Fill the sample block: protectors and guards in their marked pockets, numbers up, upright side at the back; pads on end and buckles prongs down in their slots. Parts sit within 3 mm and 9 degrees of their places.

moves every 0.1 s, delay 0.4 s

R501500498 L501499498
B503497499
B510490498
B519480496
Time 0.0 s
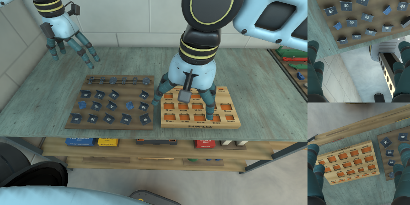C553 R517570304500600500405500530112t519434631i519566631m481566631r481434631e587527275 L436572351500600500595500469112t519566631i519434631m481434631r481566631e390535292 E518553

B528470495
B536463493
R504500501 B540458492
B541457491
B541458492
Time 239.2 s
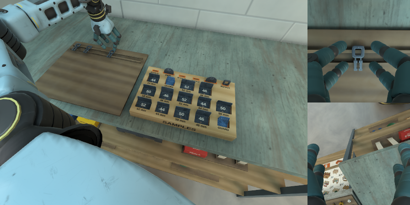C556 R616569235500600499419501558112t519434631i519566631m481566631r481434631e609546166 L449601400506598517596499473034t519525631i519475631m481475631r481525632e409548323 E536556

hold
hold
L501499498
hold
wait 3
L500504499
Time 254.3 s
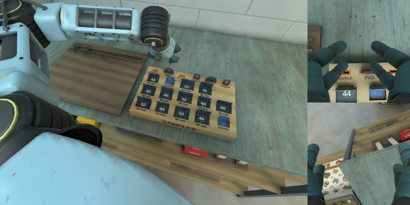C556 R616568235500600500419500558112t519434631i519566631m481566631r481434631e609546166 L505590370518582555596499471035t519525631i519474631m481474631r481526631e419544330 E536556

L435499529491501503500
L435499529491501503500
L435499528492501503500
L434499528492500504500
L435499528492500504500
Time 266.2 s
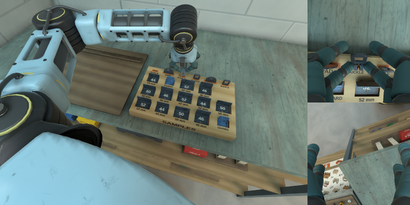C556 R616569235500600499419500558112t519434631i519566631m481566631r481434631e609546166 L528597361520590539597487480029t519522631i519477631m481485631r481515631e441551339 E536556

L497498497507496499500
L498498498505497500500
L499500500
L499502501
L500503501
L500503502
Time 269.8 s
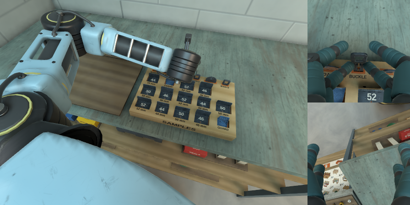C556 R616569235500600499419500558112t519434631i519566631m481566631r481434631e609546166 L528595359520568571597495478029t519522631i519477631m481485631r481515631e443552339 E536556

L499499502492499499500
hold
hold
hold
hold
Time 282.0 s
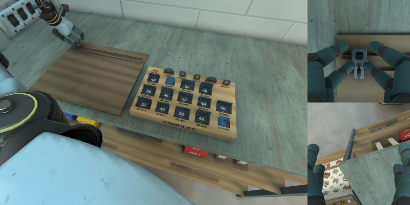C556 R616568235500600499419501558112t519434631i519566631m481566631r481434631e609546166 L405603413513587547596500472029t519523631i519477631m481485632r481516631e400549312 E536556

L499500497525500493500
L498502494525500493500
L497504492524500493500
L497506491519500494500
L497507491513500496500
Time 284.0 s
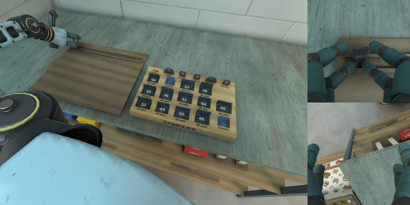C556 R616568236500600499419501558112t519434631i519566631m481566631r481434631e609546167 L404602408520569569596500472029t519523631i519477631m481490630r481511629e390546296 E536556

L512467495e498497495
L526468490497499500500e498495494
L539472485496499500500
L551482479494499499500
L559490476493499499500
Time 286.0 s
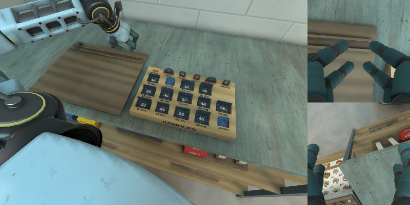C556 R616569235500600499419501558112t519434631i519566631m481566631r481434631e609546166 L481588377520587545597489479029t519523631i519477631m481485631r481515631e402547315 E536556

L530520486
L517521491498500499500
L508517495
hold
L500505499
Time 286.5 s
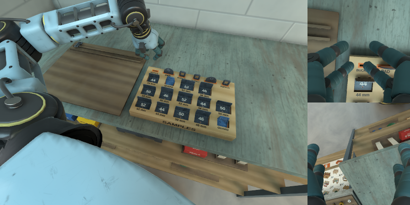C556 R616569235500600499419501558112t519434631i519566631m481566631r481434631e608546166 L500593369520590539597487481029t519523631i519477631m481485631r481515631e415554328 E536556

hold
L499501499
hold
hold
hold
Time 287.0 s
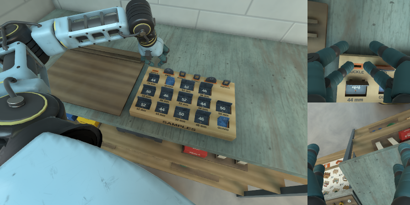C556 R616569235500600499419500558112t519434631i519566631m481566631r481434631e609546166 L502597369520590538597486481029t519523631i519477631m481485631r481515631e417555328 E536556

hold
hold
L499500500
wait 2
L499496500t500507500i500493500m500485500r500515500
L497492500
L491488503
L482487508500501501500
L470488514m500498500
L459491519500501502500i500499500
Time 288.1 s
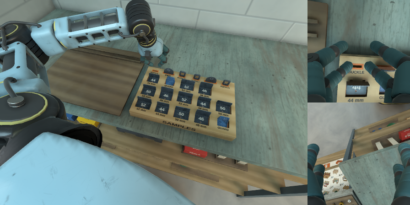C556 R616569235500600499419500558112t519434631i519566631m481566631r481434631e609546166 L501596369520590538597486481038t519528631i519473631m481476631r481524632e417555328 E536556

L449495524500501502500
L443497527500501502500
L439499529500501503500
L438499530500501503500
L437499530500501503500
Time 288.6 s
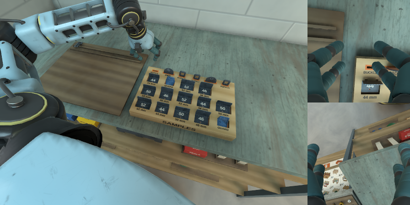C556 R616569235500600499419500558112t519434631i519566631m481566631r481434631e609546166 L490592375519591538597488479043t519530631i519470631m481470631r481530631e409551323 E536556

L437499530500501503500
L437499530500501503500e488495486
L437499530500502503500e491498488
L437499530e494500492
L437499529501501503500
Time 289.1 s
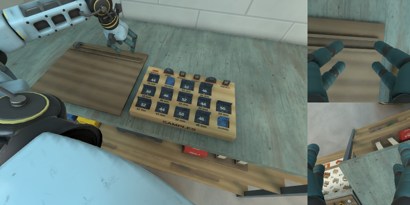C556 R616569235500600499419500558112t519434631i519566631m481566631r481434631e609546166 L465592387517591537597491478043t519530631i519470631m481470631r481530631e400546314 E536556

L437499529501501503500
L437499529501501504500
L438499529500501503500
L439500529500501503500
L441501528500501503500
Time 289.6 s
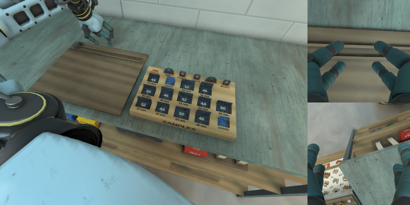C556 R616568235500600499419500558112t519434631i519566631m481566631r481434631e609546166 L437592400515592536597494475043t519530631i519470631m481470631r481530631e398545310 E536556

L445502526501501503500
L452503522501501503500
L461505518
L473506512
L483507507500500502500
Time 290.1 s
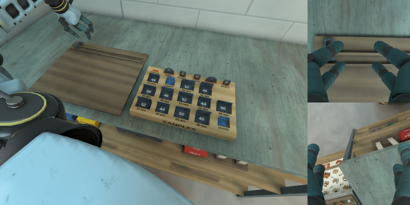C556 R616568235500600499419501558112t519434631i519566631m481566631r481434631e609546166 L414592412512593536596497473043t519530631i519470631m481470631r481530631e402547315 E536556

hold
L497502501
hold
hold
hold
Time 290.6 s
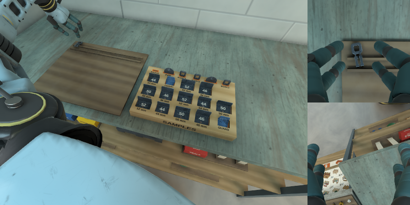C556 R616568235500600499419501558112t519434631i519566631m481566631r481434631e609546166 L405594416511593535596499473043t519530631i519470631m481470631r481530631e407549320 E536556

hold
hold
L501499499
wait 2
L501495498
L500491498
L500485499
L500480499
L500481499
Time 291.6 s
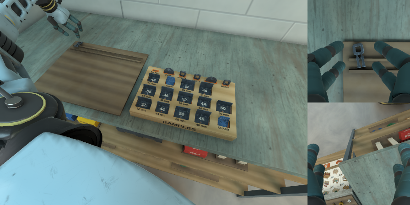C556 R616568235500600499419501558112t519434631i519566631m481566631r481434631e609546166 L405594416510593535596500473043t519530631i519470631m481470631r481530631e407550321 E536556

L500484499
hold
hold
hold
hold
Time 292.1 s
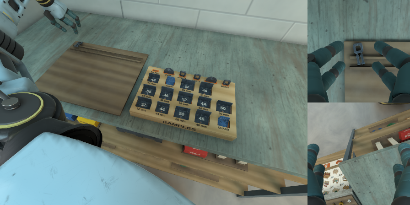C556 R616568235500600499419501558112t519434631i519566631m481566631r481434631e609546166 L404588416510593536596500473043t519530631i519470631m481470631r481530631e408549321 E536556

B500501500
B499509500
L500499499 B497523500
B496537500
B495544500
B496542500
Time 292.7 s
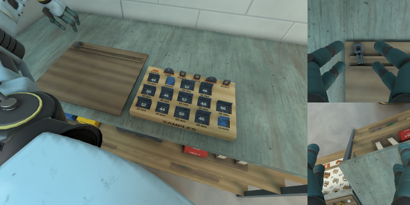C556 R615569236500600500419500558112t519434631i519566631m481566631r481434631e608546167 L404587416510593536596500473043t519530631i519470631m481470631r481530631e407549322 E536556

B497532500
B498516500
hold
hold
hold
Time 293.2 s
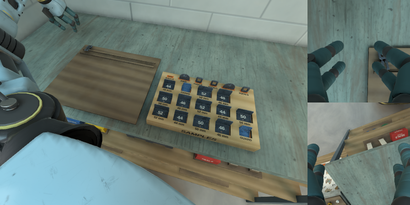C556 R616568235501600499419501558112t519434631i519566631m481566631r481434631e611545165 L405588416511593535596499473043t519530631i519470631m481470631r481530631e410549321 E536556

hold
hold
hold
hold
hold
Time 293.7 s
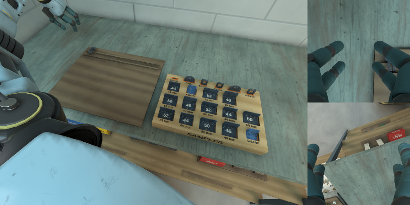C556 R616569236500600500419500558112t519434631i519566631m481566631r481434631e608546167 L404587416510593536596500473043t519530631i519470631m481470631r481530631e407549322 E536556

hold
hold
hold
Lt500503501i500497501m500497501r500503501
Lt500513502i500487502m500487502r500513502
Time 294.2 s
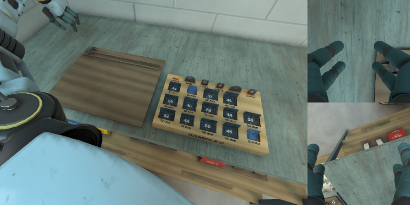C556 R616568235500600499419501558112t519434631i519566631m481566631r481434631e609546166 L404587416510593535596500473043t519530631i519470631m481470631r481530631e408549322 E536556

Lt500523502i500474502m500474502r500526502
Lt500530499i500468499m500469499r500531499
Lt500523499i500474498m500474498r500526498
Lt500515498r500515497
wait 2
L502499498499500500500t499499500i500502500m500502500r500498500
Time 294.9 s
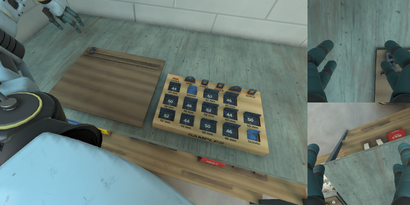C556 R616568235500600499419501558112t519434631i519566631m481566631r481434631e609546166 L404587416510593535596500473103t519560632i519441633m481441633r481559633e408549322 E536556

L504500497498499500500t499488500i500512500m500512500r500488500
L509501494496498501500r500488500
L513503492493496502500t500490499i500510499m500510499r500489499
L519505489490494502500t500490499i500510499m500510499r500490499
L524506487487493502500t500489498i500510499m500510499r500489497
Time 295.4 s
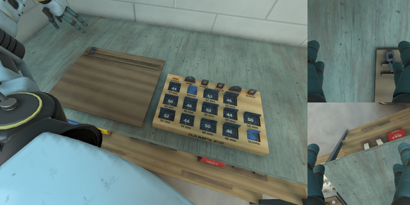C556 R616568235500600499419501558112t519434631i519566631m481566631r481434631e609546166 L405587416510593534596499473103t518559632i519440632m481440632r481559632e408549322 E536556

L529509484484492503500t500488493i500511495m500511495r500488491
L532512483483492503500t500486486i500512489m500512489r500485486
L532518483483491503500t500484483i500518482m500518482r500484483
L530522484484492503500t500487486i500515484m500515484r500487486
L523525487487494503500t500491491i500511488m500512488r500490490
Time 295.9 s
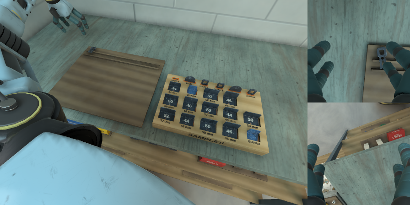C556 R616568235500600499419501558112t519434631i519566631m481566631r481434631e609546166 L414590411505598520598499482070t518542627i519456629m481456629r481542627e411549324 E536556

L516526490491496502500t500492495i500508492m500509492r500491494
L509522493t500493498i500508496m500508496r500492498
L504516496t500497499i500502498m500502498r500497499
L502509498499499500500t500497499i500503499m500504499r500497499
Li500503499m500503499r500498499
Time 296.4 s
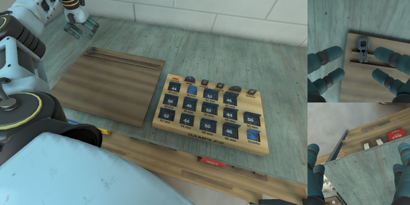C556 R616568235500600499419501558112t519434631i519566631m481566631r481434631e609546166 L423599406500600502600500491035t518525610i519473611m481474611r481525610e417552329 E536556

Lt500496498i500507497m500507497r500493497
Lt500499499i500503499m500502499r500497499
Lt500500501i500501501m500500501r500500501
Li500499501
L499500498t500501501m500499501r500502501
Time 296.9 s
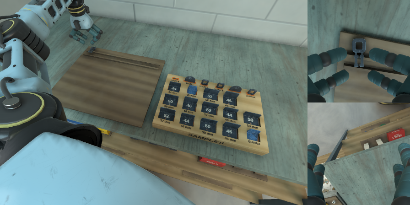C556 R616568235500600499419501558112t519434631i519566631m481566631r481434631e609546166 L424603405500600500600500492021t518518608i519481608m481481608r481518608e418553329 E536556

L500507498
L500514498
L500519499
L500520499
L500517499
L500513499
L500508499
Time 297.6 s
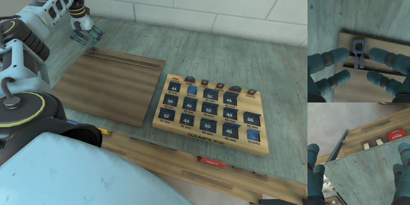C556 R616568235500600499419501558112t519434631i519566631m481566631r481434631e609546166 L424606405500600500600500492023t518519609i519481609m481480609r481519609e418554329 E536556

L500505499
hold
hold
hold
hold
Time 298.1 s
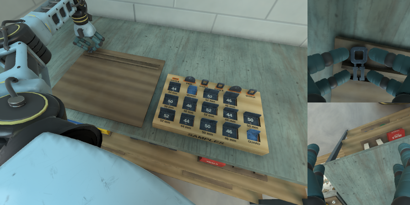C556 R616568235500600499419501558112t519434631i519566631m481566631r481434631e609546166 L424612405500600500600500492023t518519609i519480609m481480609r481519609e418556329 E536556

Lt500495500i500505500m500505500r500495500
hold
Lt500495500m500505500r500495500
Lt500495500i500505500m500505500r500495500
Lt500495500i500505500m500505500r500495500
L500500499i500505500m500499500r500501500
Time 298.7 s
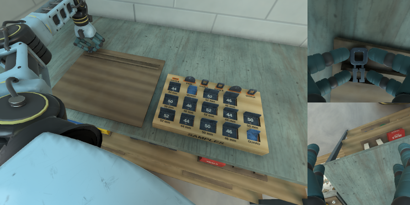C556 R616568235500600499419501558112t519434631i519566631m481566631r481434631e609546166 L424612405500600500600500492015t518515609i519484609m481484609r481516609e418556329 E536556

Lt500500499i500501499m500502498r500499498
Lt500500498i500501498m500504497r500496497
Li500501498
Lt500498499i500502499m500505498r500495499
Lr500496499
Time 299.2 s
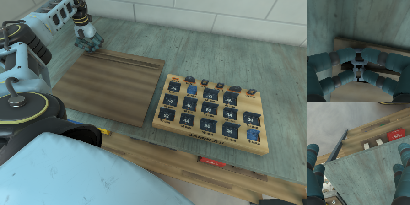C556 R616568235500600499419501558112t519434631i519566631m481566631r481434631e609546166 L424612405500600500600500492005t518511609i519489608m481486609r481514608e418556329 E536556

hold
hold
hold
L499499499
L499497499
